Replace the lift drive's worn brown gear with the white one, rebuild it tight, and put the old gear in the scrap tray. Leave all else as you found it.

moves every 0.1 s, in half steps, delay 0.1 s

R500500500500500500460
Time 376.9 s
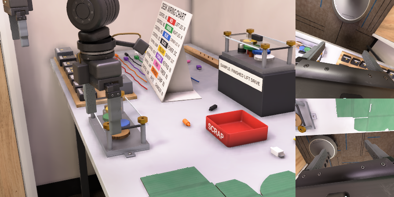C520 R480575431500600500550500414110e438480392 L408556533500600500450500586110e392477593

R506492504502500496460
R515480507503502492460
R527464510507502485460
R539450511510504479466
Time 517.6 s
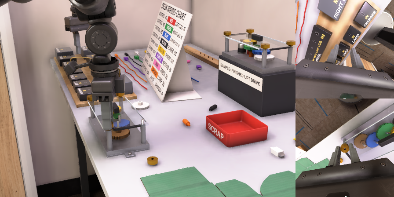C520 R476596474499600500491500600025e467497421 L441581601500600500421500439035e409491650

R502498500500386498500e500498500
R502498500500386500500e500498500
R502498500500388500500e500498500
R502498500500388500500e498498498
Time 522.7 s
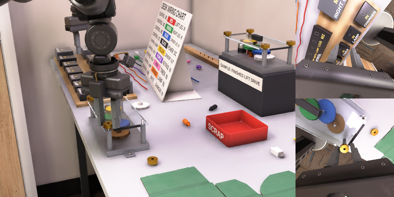C520 R476597474500600500585500448032e467498421 L441581601500600500421500439035e409491650

R500500500500552500500
hold
hold
R500498500500500500500
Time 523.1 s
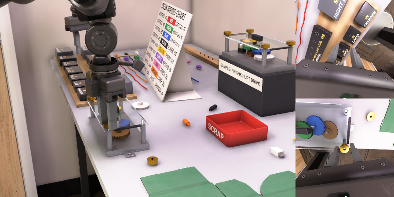C520 R476597474500600499558500418032e467498421 L441581601500600500421500439035e409491650

R500498500500500500496
hold
hold
R500500500500500500496
hold
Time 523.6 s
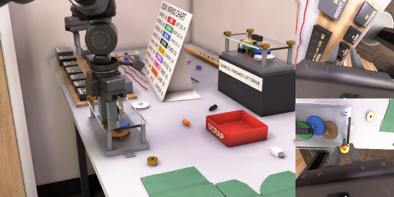C520 R476597474500600500558500419026e467498421 L441581601500600500421500439035e409491650

R500500498500500500496
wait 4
R500498500500478500500
R500496500500452500500
R500496500500422500500
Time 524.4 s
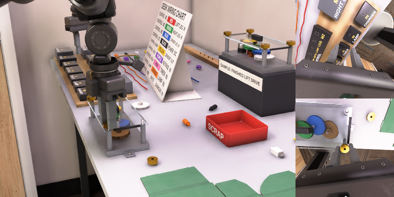C520 R476597474500600500562500422025e467498421 L441581601500600500421500439035e409491650

R500496498500400500500e498502496
R500496498500390500500e500502496
R500496498500388500500e500500498
R500496498500388500500e498498500
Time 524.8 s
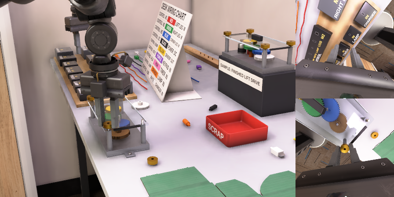C520 R476596474500600500597500475025e467498421 L441581601500600500421500439035e409491650

R500498498500388500500e498498500
R502498498500388498500e498498500
R502498498500388498500e500498500
R502498498500388498500e500498500
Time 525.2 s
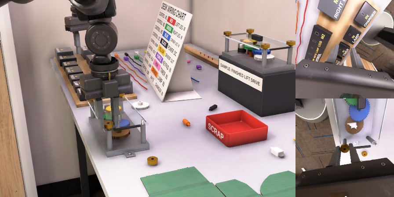C520 R476596474500600500579500561025e467498421 L441581601500600500421500439035e409491650

R502498498500386500500e498496500
R502496498500386500500e498498502
R500496500500388498500e500498502
R500498500500388498500e500498502
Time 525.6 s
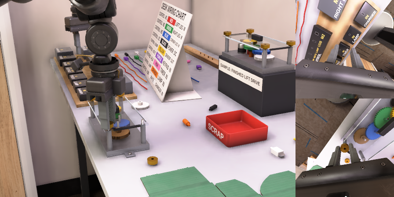C520 R476596474499600500521500598025e467497421 L441581601500600500421500439035e409491650

R498498500500386500496e498498502
R498498500500386500500e498498500
R500498498500388500500e500498500
R500498498500386500500e500498500
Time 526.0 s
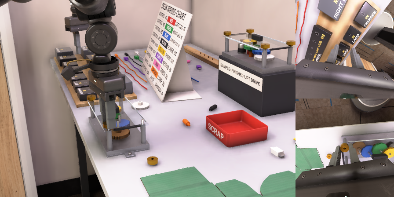C520 R477596474500600500444500583024e467497421 L441581601500600500421500439035e409491650

R500498498500388500500e498498500
R500498498498388500500e498498500
R500498498498388500500e500498502
R502498498500388500500e500498500
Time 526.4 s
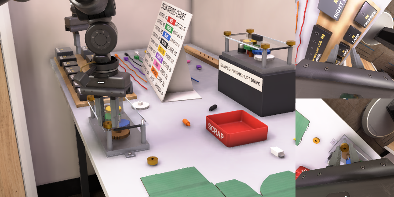C520 R476596474500600500400500507024e467497421 L441581601500600500421500439035e409491650

R502498498500388500500e500496500
R502498498500388500500e500498500
R502498498500390500500e498498500
R502498498500410498500e498498500
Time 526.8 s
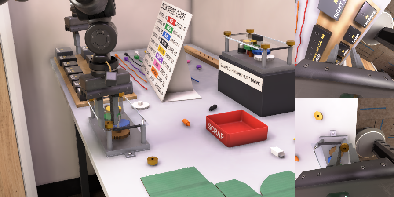C520 R476596474500600500420500440024e467497421 L441581601500600500421500439035e409491650

R502498498500434498500e500498502
R504498498500464500500e500498502
Re500500502
R504498500500498498500
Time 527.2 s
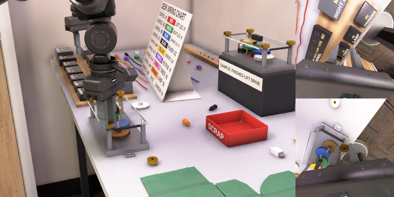C520 R476596474499600500458500409024e467497421 L441581601500600500421500439035e410491650

hold
hold
R500500500500500500500
hold
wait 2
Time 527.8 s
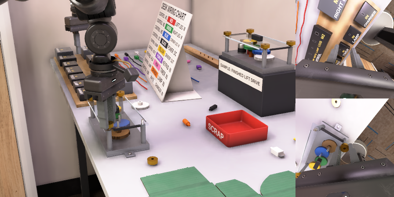C520 R476596474499600500459500409024e467497421 L441581601500600500421500439035e410491650

R500500500500500500515
R500500500500500500508
hold
hold
R500500500500502500500
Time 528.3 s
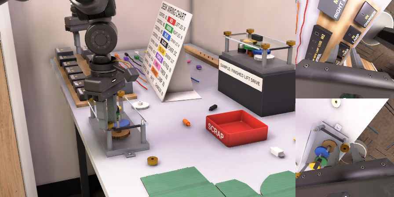C520 R476596474499600500459500409032e467497421 L441581601500600500421500439035e410491650

R502498500500520498500
R502498500500542498500
R502498500500572500500
R500498498500596500500e500502500
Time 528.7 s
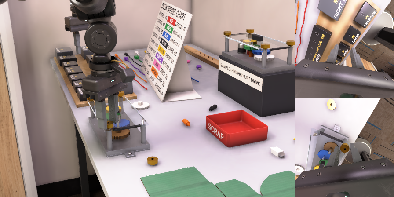C520 R476596474500600500442500419032e467496421 L441581601500600500421500439035e410491650

R500498500500610500500e502504498
R500500500500612500500e502504500
R500502500500614500500e500502502
R498502500500614500500e500502500
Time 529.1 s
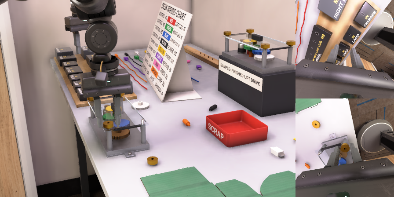C520 R477596474500600500401500483032e467497421 L441581601500600500421500439035e410491650

R498500500500612500500
R500498500500612500500
R500500498500612500500e500502498
R500500500500612500500e500506496
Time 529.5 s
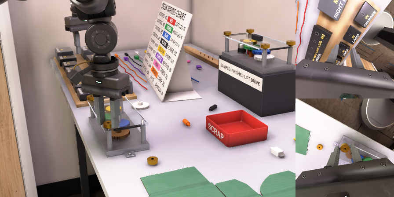C520 R476596474500600500419500558032e467496421 L441581601500600500421500439035e410491650

R500500500500614500500e500504498
R500500500500614500500
R500500500500614500500
R500500500500614500500e502502500
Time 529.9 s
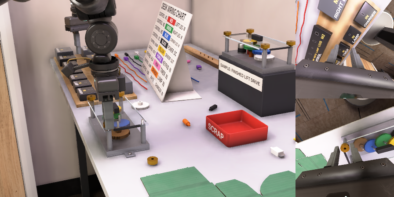C520 R476596473500600500496500600032e467497421 L441581601500600500421500439035e409491650

R500498500500612500500e502504500
R498500500500612500500e500502500
R498500500500612500500e500502502
R500500500500612500500e500502502
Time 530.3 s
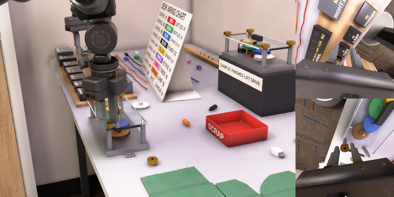C520 R476596473500600500562500579032e467497421 L441581601500600500421500439035e410491650

R500500500500614500500e502502502
R500502500500614500500e502504502
R500502500500614500500e500502500
R500500500500612500500e500502500
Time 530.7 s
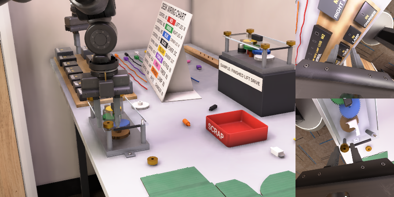C520 R476596474500600500600500509032e467497421 L441581601500600500421500439035e410491650

R500498500500612500500
R500500500500612500500
R500500500500594500500
R500500500500572500500e500504498
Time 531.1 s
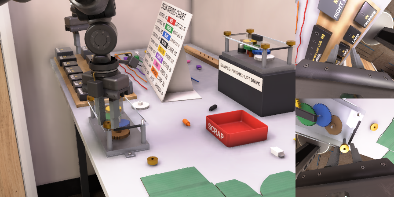C520 R476596474500600500577500436032e467497421 L441581601500600500421500439035e410491650

R498500500500542500500
hold
hold
R500498500500500500496
